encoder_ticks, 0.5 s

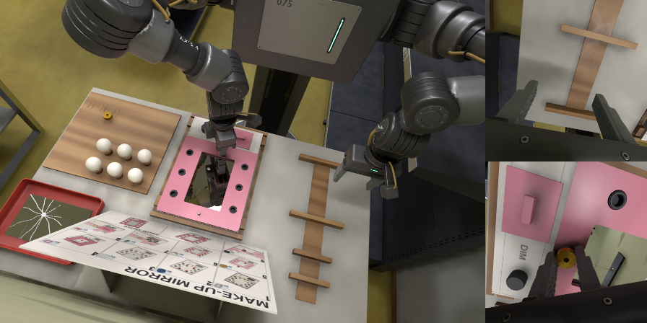R joints 113 13 -127 138 -52 -6 89, 351 -151 45, 0 0 -100, 90 44 0, 25. L joints 116 30 -112 129 -70 13 4, 420 201 132, 0 0 -100, -5 -100 0, 74. Torso joints 661. Base. Camera 779 -81 767, -48 0 -88, -18 98 10
3334,2194,601,3614,1454,1981,3060,25,3372,2388,776,3515,1254,2192,2093,74,661,0,0,2048

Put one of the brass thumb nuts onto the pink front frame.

3347,2185,579,3610,1479,1981,3709,0,3373,2388,776,3514,1254,2194,2092,74,660,0,0,2048
